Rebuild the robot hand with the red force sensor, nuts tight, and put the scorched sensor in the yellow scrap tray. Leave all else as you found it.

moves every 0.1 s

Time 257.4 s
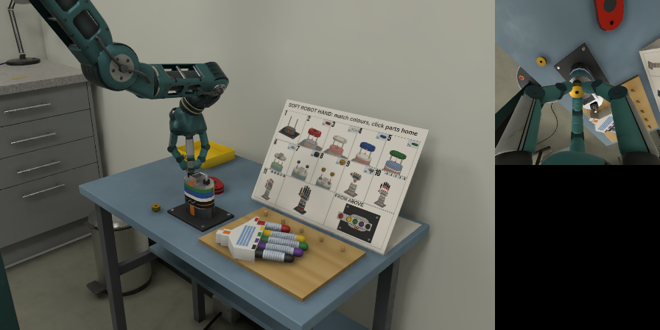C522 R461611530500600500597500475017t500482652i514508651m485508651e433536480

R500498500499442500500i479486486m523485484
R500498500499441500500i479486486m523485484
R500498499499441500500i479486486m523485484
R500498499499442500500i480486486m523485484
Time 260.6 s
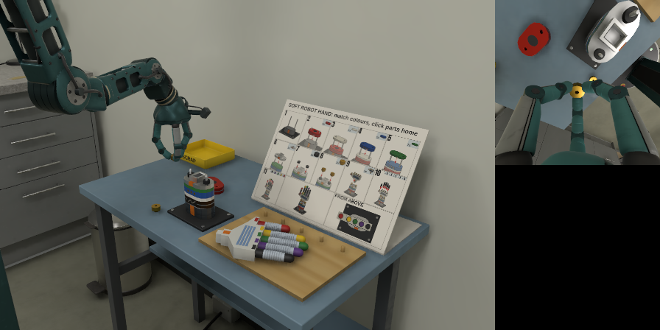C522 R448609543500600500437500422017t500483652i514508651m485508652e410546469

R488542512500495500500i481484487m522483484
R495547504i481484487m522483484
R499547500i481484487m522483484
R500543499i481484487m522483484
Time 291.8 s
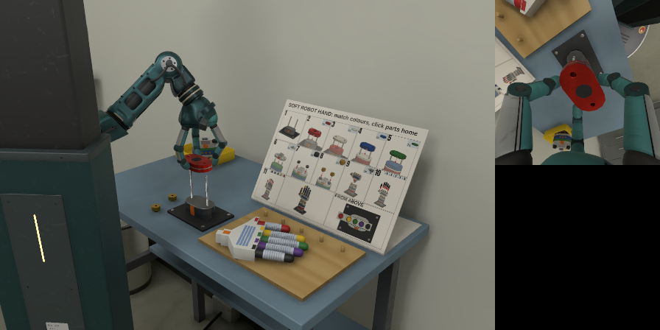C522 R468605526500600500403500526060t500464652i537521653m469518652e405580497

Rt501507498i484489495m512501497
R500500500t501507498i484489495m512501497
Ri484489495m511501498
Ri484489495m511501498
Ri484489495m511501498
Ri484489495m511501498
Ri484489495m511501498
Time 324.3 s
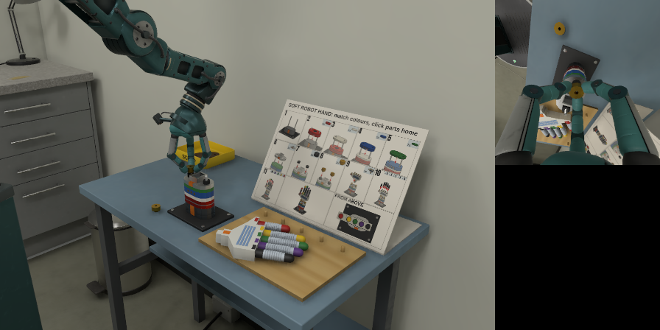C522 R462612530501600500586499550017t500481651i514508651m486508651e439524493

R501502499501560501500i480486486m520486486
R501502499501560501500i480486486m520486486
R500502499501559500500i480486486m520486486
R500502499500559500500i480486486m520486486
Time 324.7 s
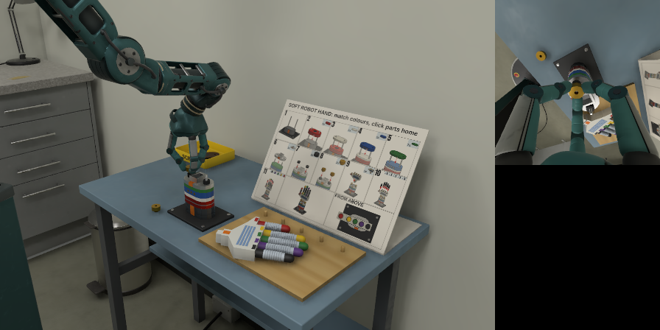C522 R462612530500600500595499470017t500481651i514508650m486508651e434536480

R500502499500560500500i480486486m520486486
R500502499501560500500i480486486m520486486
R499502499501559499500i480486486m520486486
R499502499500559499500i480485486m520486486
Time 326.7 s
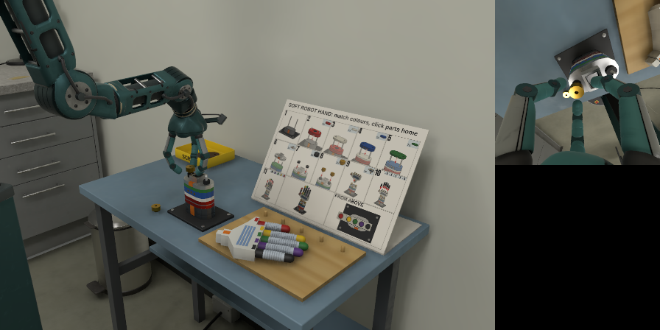C522 R461612530500600499482499402044t500471653i529517653m475515652e416546463

R501498501500444500500
R501499501501442501500
R501500501500442501500
R501500501500441501500
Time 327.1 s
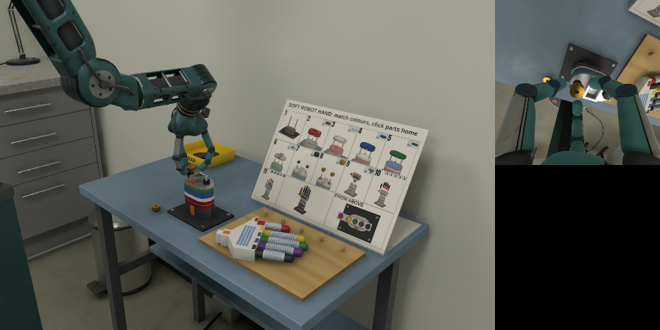C522 R461611530501600500566499425042t500471653i526515653m475515652e426542471

R500499500500441500500
R500499500500441500500
R500500500499442500500
R500500501499442500500
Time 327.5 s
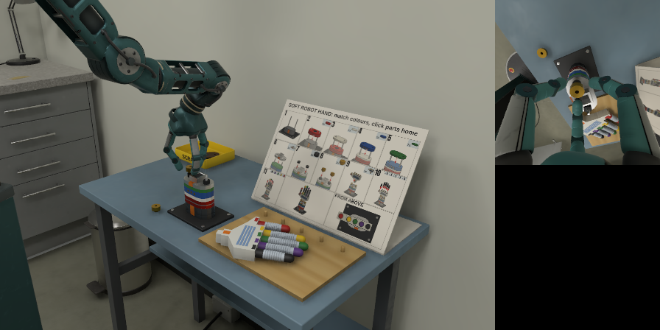C522 R461611530501600501600499499042t500471653i526515653m475515652e436533484

R500499500499442500500
R499499500499442500500
R499499500499442500500
R499499501499441500500
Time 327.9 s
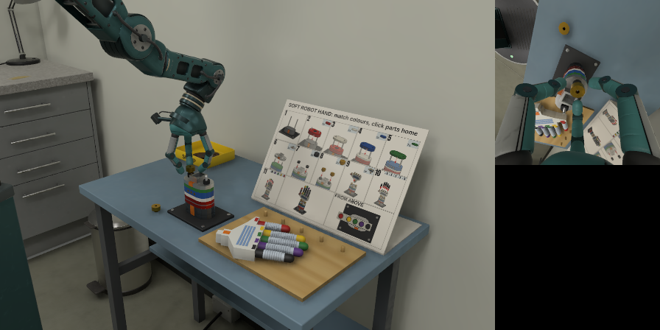C522 R461611530500600501568500573042t500471653i526515653m475515652e438524495

R500500501500441499500
R500500500500442499500
R499501499500442499500
R499500500500442499500
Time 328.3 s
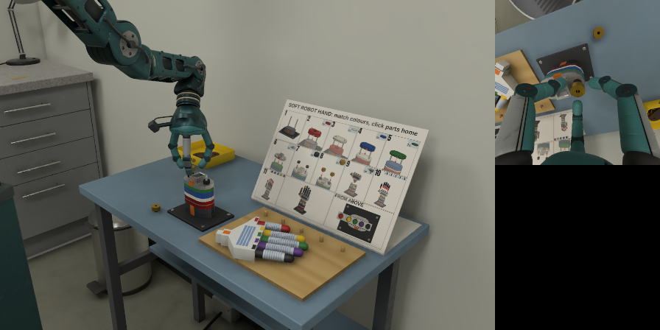C522 R461611530499600501491499600042t500471653i526515653m475515652e429529494

R499500500500441499500
R500500500500441499500
R500501500500441499500
R500501500500442500500
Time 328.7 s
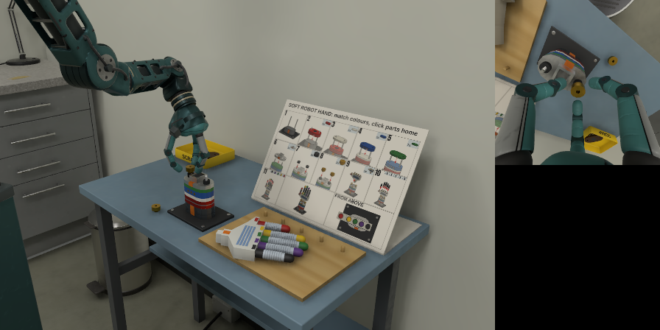C522 R461611530499600500420500560042t500471653i526515653m475515652e419539483

R499500500500442500500
R499500499501441500500
R500500499501442500500
R500501500501445500500
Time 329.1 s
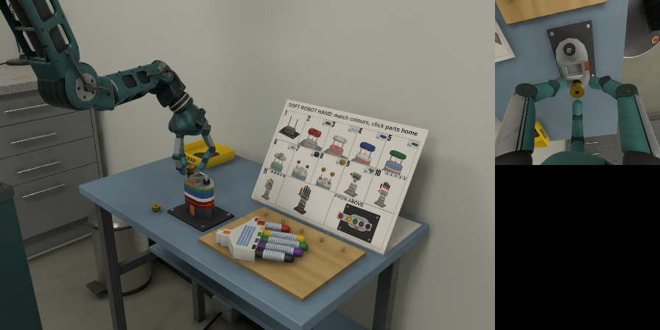C522 R461611530499600499402499481042t500471653i526515653m475515652e413545469

R500501500502449500500
R500501500502461500500t500506500i494497500m505497500
R501500500501480499500t500512500i489494500m510495500
Rt500509500i492495500m508496500
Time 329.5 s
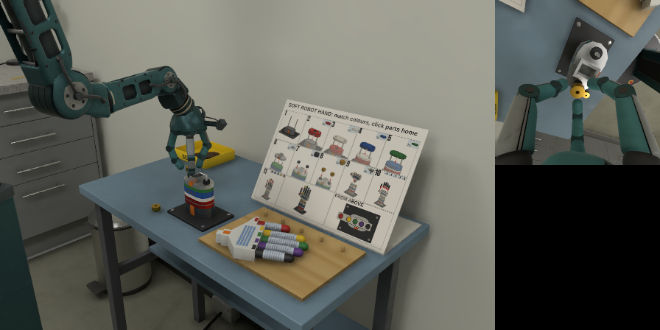C522 R461611530500600500426500433032t500476653i521512653m478512653e412547463

Rt500506498i491495496m508495497
Rt500502500i497498499m502499500
Rt500504499i495497498m504498499
Rt500512495i486492493m513492493
Rt500519490i477486485m523487485
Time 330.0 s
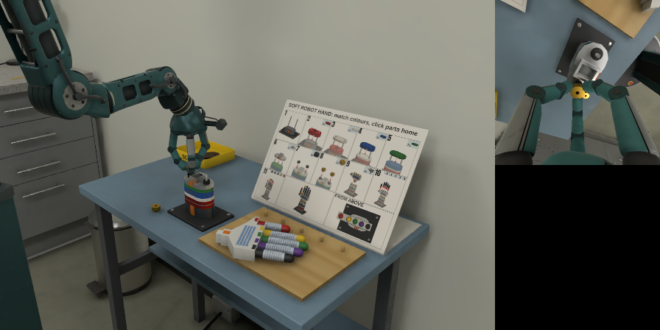C522 R461611530500600500426500433019t500482652i515509652m484509652e412547463

Rt500520488i475485483m525485483
Rt500519489i476486484
hold
Rt500519490i476486484
Rt500513494i482490490m518489490
R499499500500511501500i483490490
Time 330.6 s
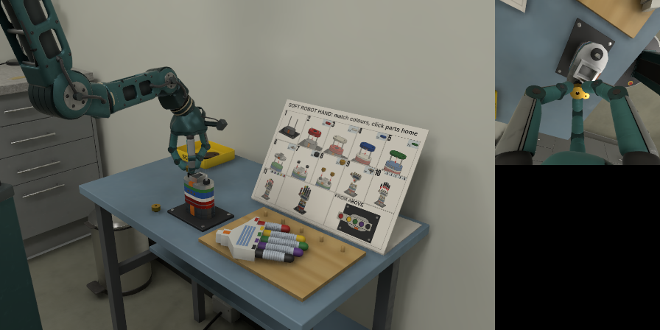C522 R462611530500600500425500434017t500483652i514508652m484509652e412547463

R499499500500530501500
R499500500500546500500t500515492i481489488m520488488
R499500500500554499500t500517491i478488487m522487486
R499500501500558499500t500519489i476486484m525485483
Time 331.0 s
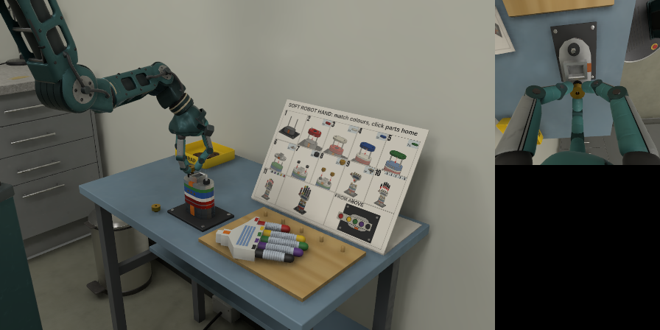C522 R461611530500600500400500492017t500484652i514508652m484509652e413545469

R499500501500559500500
R500499501500560500500
R500499502499559500500t500519490
R500499502499559500500
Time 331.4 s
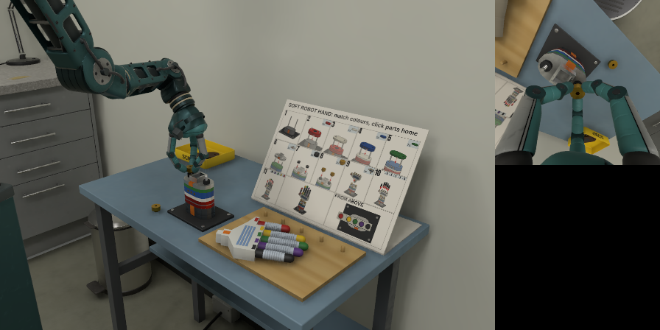C522 R461611530500600501428500569017t500484651i514508651m484509651e419539482

R500499502499559500500
R501499502500559500500
R501499501500559501500
R501499501500559501500
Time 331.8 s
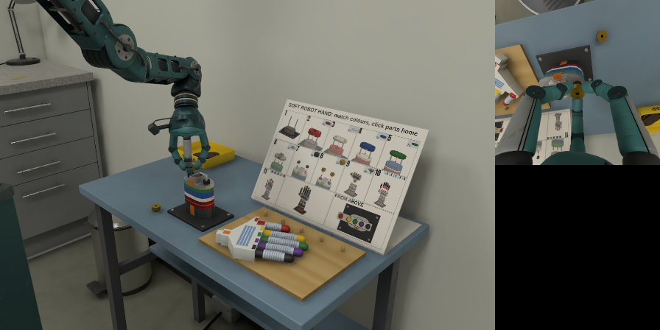C522 R461611530500600501503499600017t500484651i514508651m484509651e428530494

R502499501500559501500
R502499501500559500500
R502499500500560500500
R502499500500559501500
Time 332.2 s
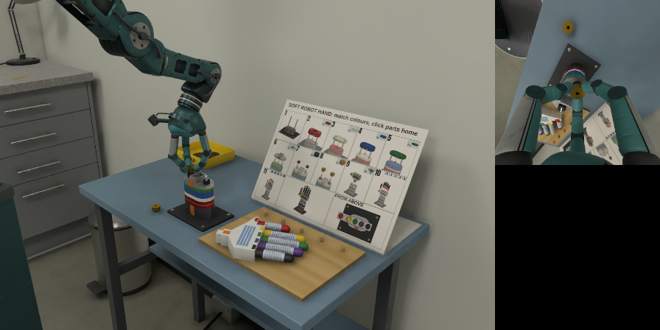C522 R461611530501600500569499573017t500484651i514508651m484509651e437524496

R502499500501559501500
R502499499501559500500
R502499499501560500500
R502500499501559500500
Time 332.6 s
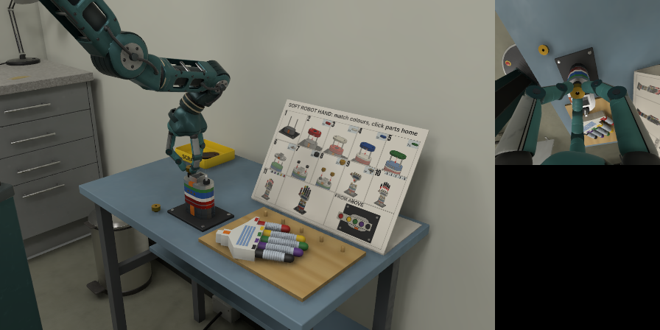C522 R461611530501600499599499488017t500484651i514508651m484509651e436532484

R501500499501559500500
R501499498501560500500
R501499498501560500500
R501500498501559500500
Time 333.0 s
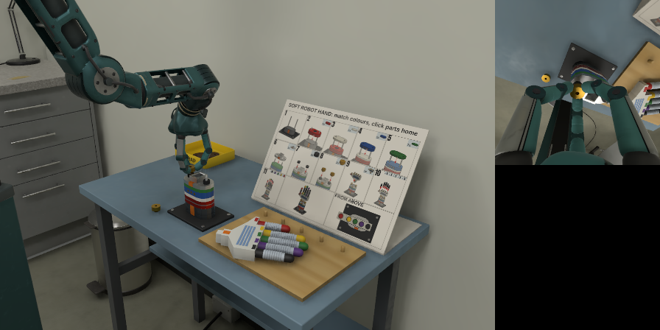C522 R461611530500600499565499424017t500484651i514508651m484509651e426541472

R500500498501559500500
R500499498500558500500i476488485m525485483
R499499498500555499500
R499500499500550499500t500517491i479489487m522487486
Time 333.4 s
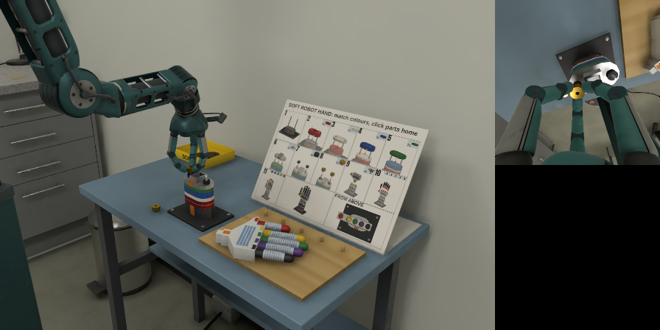C522 R462611530499600499481499402017t500484651i514508651m484509651e417546464

R499499499501534499500t500507497i491495496m510494495
R499499499501515499500t500499500i500500501m500500501
Rt500499500i501500500m499500500
Rt500499499i501501499m499501499
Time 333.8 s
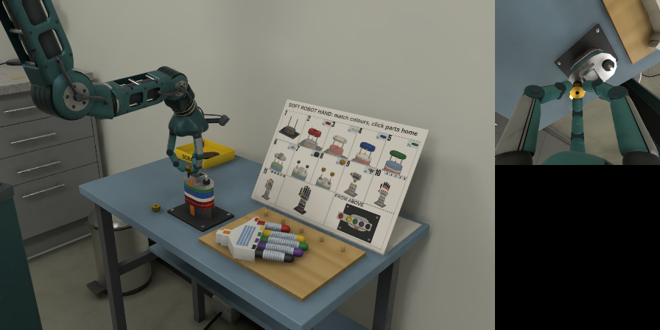C522 R461611530500600500461500408022t500481652i516509652m483510652e414547462

Rt500498499i501501499m498501499
Rt500496499i504502499m496502499
Rt500490501i509505500m492505501
Rm494504501
hold
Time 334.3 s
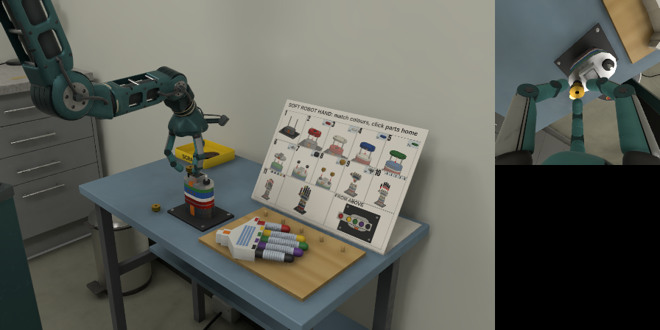C522 R461611530500600500461500408037t500473652i523513652m476514652e414547462

R500500500500499500500
R500500500500484500500
R500499500500465500500
R501498500500451500500
